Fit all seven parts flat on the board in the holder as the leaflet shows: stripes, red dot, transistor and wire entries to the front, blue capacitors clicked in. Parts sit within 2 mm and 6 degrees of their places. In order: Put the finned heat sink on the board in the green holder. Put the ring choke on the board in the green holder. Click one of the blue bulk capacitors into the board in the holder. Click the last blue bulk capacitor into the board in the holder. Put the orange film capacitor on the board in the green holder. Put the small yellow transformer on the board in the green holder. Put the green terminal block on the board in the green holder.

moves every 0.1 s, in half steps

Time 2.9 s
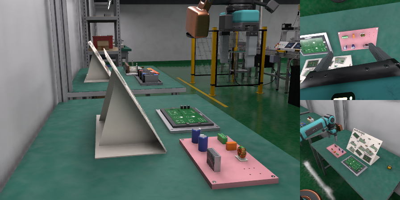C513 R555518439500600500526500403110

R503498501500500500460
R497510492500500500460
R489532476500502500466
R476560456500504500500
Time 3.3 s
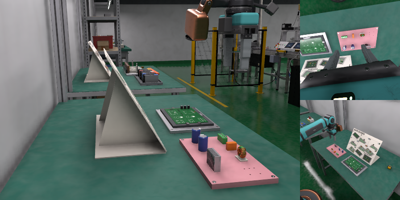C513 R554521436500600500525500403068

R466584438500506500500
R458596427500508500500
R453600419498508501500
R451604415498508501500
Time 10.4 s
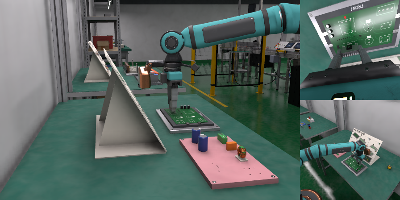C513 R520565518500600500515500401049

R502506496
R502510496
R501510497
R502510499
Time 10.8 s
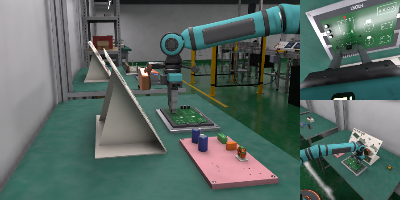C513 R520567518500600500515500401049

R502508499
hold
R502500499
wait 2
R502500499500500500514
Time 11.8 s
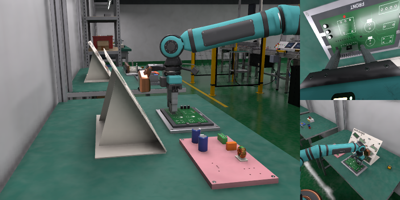C513 R520568518500600500515500401062

R503462498
R503428491
R507394481
R515388454
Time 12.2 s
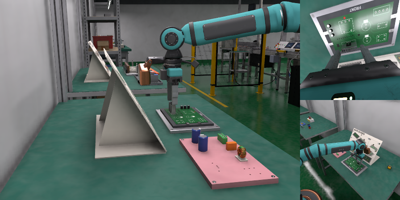C513 R520559517500600500515500401062

R528408419
R540446384
R550482366500502500500
R556504357
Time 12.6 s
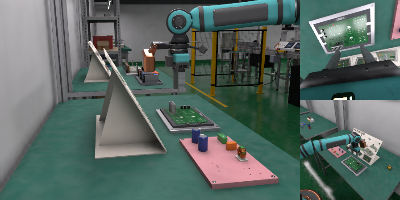C513 R524548504500600500515500401062

R556516354
R557518351
R555518352
R555516352
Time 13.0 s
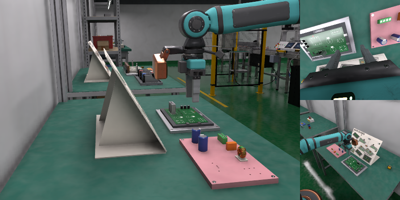C513 R534551477500600501514501401062

R554518354
R552520355
R552518355
R554518354
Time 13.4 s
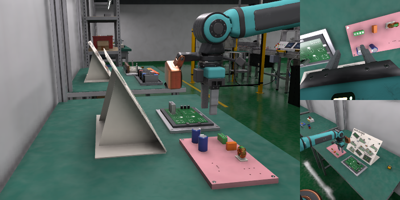C513 R543554453500600501514501401062

R551518353498502501500
R549522354
R550522359
R545526381
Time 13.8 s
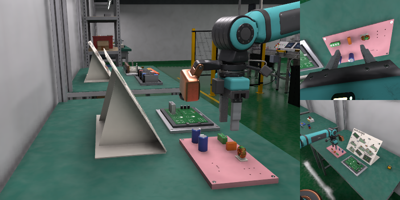C513 R551558429499600501514501401062

R535532412
R522530450
R509520477
hold
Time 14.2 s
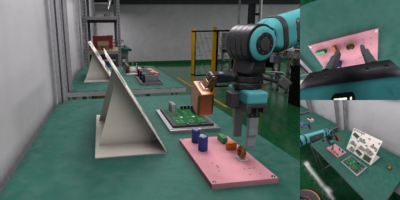C513 R556563417500600501513501401062

hold
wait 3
R501498502
R501498504
hold
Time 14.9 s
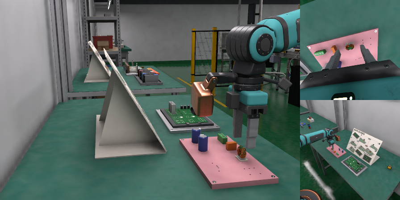C513 R556563417500600500514500401062

hold
hold
hold
R498520501500498500500
R497540502
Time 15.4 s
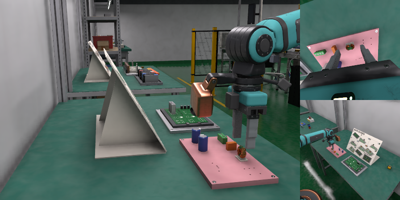C513 R555564417500600500514500401062

R495554503500496500500
R498548504
R501530502
R501514502500500500500
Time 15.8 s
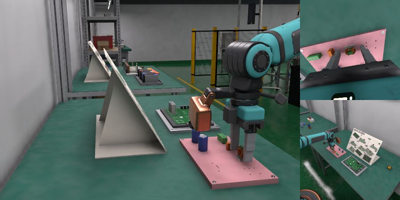C513 R555572418500600500515500401062

hold
R501498502
hold
hold
R503498501500500500460
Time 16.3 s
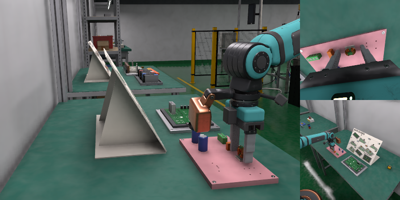C513 R555572418500600500515500401062

R501498502500500500460
R501498502500500500460
R501498502500500500461
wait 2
R501484502
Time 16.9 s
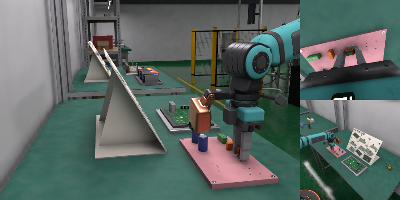C513 R555573418500600500515500401030

R501462502
R492438520
R478422553
R460432594
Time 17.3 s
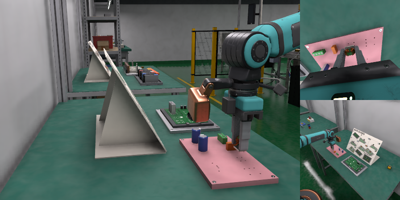C513 R553565420500600500515500401030

R449456625
R443482642
R440496648
R438502652
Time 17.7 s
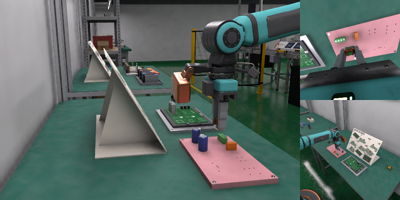C513 R544560441500600500515500401030

R437502655
R437502655
R438500652
R439502647
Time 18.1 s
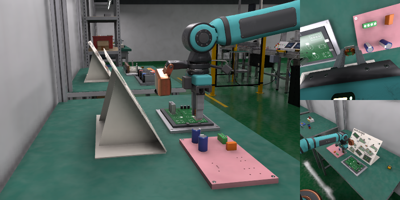C513 R534560467500600499515499401030

R442510640
R451524617
R469540583
R485540546
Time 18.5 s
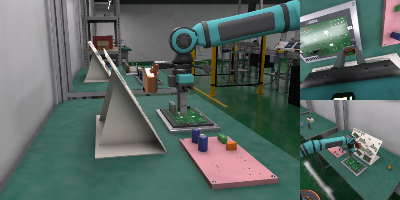C513 R526563486500600499515499401030

hold
R501510504
hold
hold
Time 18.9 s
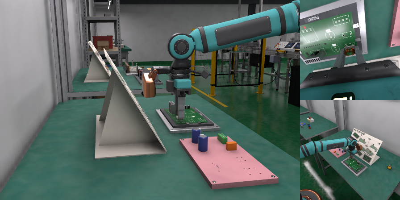C513 R524567490500600500515500401030

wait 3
R502496496
hold
hold
R503498498
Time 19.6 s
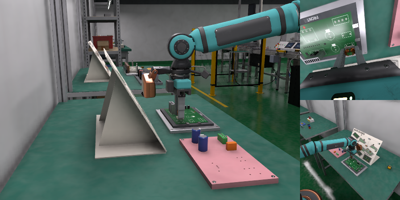C513 R524567489500600500515500401030

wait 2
R504502499
R506506501
R506510501
R503510501
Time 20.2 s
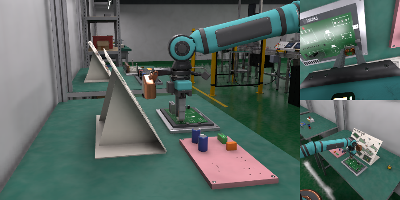C513 R525569490500600500515500401030

R502510499
R502510499
hold
hold
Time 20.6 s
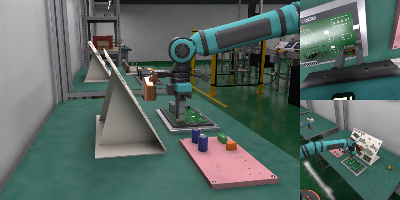C513 R525570490500600500515500401030

R503502498500500500514
R503502498500500500513
hold
hold
R503492501
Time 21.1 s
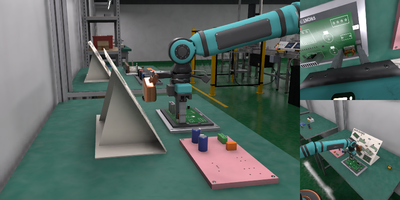C513 R525571489500600500515500401043

R502470499
R503440498
R507398488
R510374472
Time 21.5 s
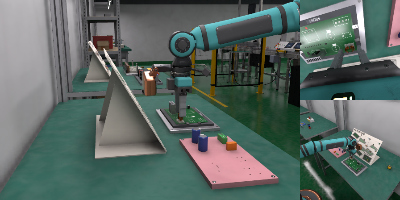C513 R525563489500600500515500401043

R514388435
R518426397
R521482363
R525522346
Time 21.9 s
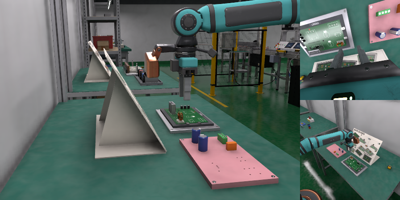C513 R527549475500600501515501401043

R526548345
R523556355497502499500
R520556386
R513552422
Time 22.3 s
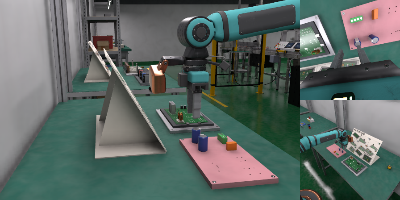C513 R531557451500600500515500401043

R508534458
hold
hold
hold
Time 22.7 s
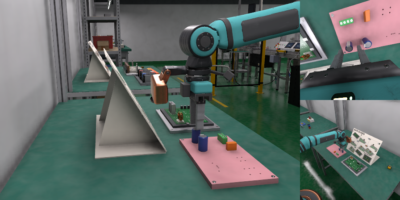C513 R532562446500600500514500401043

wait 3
R501500502
hold
hold
R501498502
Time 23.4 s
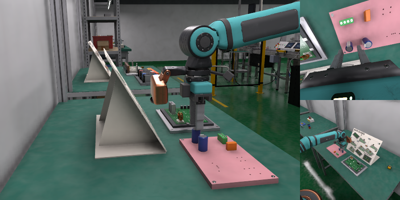C513 R532562446500600500514500401043

hold
hold
R502516503
R501534504501498502500
R502544506
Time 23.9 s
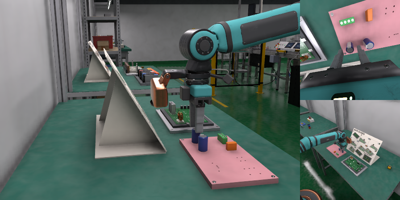C513 R532565447500600500514500401043

R502540503
R504524502500500500500
R503512501
hold
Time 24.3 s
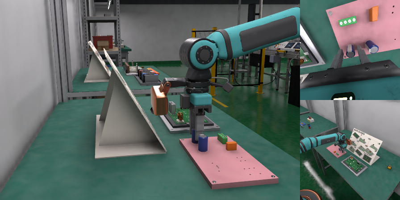C513 R532570447500600500515500401043

hold
hold
R503498501500500500460
R503498501500500500460
R503498501500500500463
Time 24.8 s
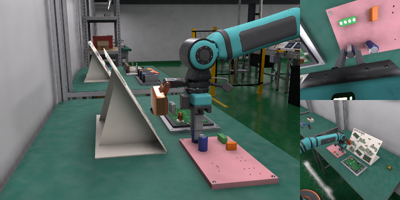C513 R532570447500600500515500401024

hold
R501492502
R501474504
R498450516
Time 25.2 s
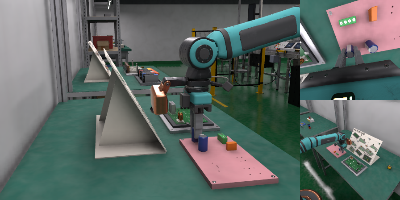C513 R532569447500600500515500401024

R496426551
R491416588
R487416621
R485426640
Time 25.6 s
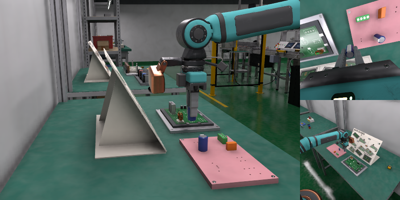C513 R530556461500600499515499401024

R481436648
R479446651
R478470654
R479500651
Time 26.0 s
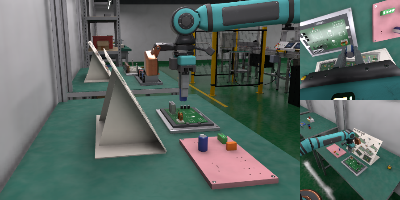C513 R526548486500600499515499401024

R486548627
R492584597
R499596556
R501582526
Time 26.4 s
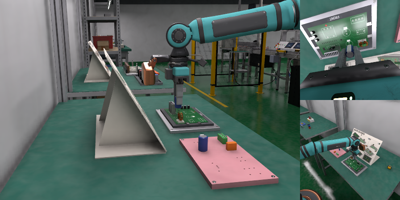C513 R524561502501600500515499401024

R503550508
hold
hold
hold
hold
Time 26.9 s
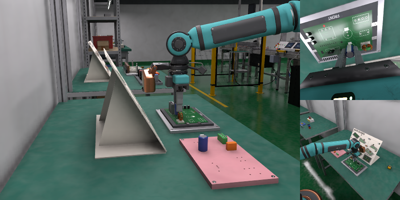C513 R524566503500600500515500401024

hold
hold
R502496496
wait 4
R501500497
R501504497
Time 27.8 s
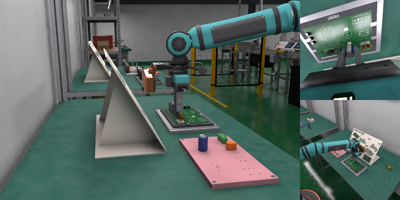C513 R524565502500600500515500401024

R501508497
R501510497
R502510499
R502510499
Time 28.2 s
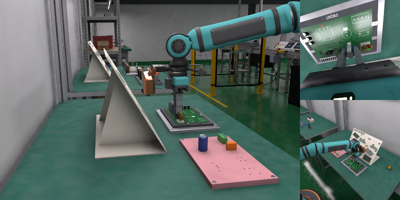C513 R524567502500600500515500401024

R502508499
hold
R502498499
R501494497
R501492497
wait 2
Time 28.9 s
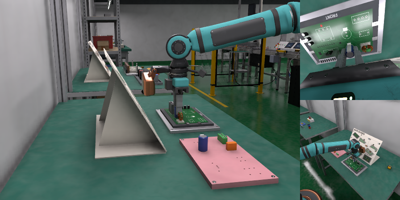C513 R524568502500600500515500401024

R501492497500500500515
R501492497500500500513
hold
hold
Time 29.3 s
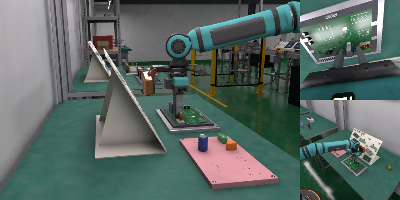C513 R524567502500600500515500401037

R503494501
R503474501
R503446498
R502410489500492500500
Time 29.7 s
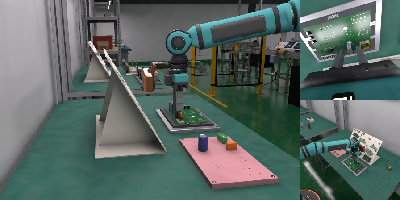C513 R524563502500600500515500401037

R504388471501482502500
R509402438500460500500
R517434407500440500500
R519476381500426500500
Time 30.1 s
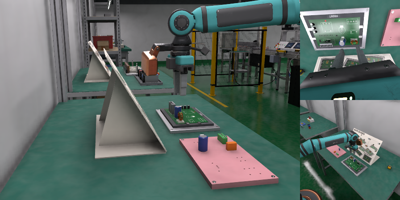C513 R525549494500600500533500406037

R520502371500420500500
R519518367498418501500
R519524367497416499500
R520526369497416499500
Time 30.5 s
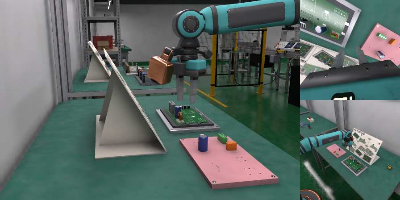C513 R528551470500600500576500435037

R520524369499418498500
R522524367500418500500
R522524367500418500500
R523528369498418501500
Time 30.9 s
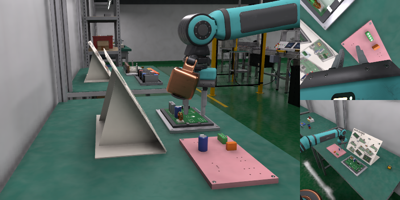C513 R531555448500600501597500477037

R520530376497422499500
R518536401497438499500
R512538432499456498500
R508530466
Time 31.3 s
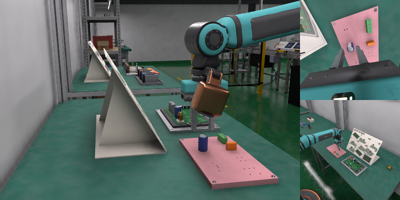C513 R534561432500600500599500512037

hold
R503504498498498501500
hold
hold
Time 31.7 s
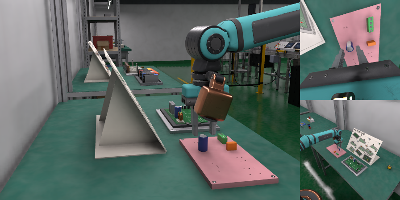C513 R534563432500600500599500514037

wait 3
R501496502
hold
hold
R499516503500500500506
R498532501
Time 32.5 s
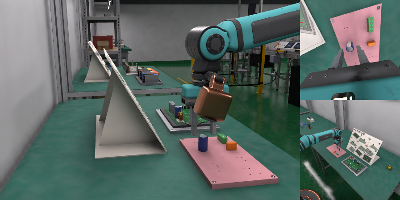C513 R534564432500600500599500514043

R498542501
R503538501
R503524501500498500500
hold
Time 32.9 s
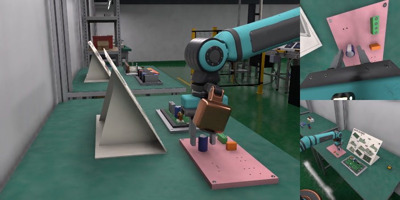C513 R534570432500600500599500515043

hold
R503498501
hold
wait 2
R501498502500500500460
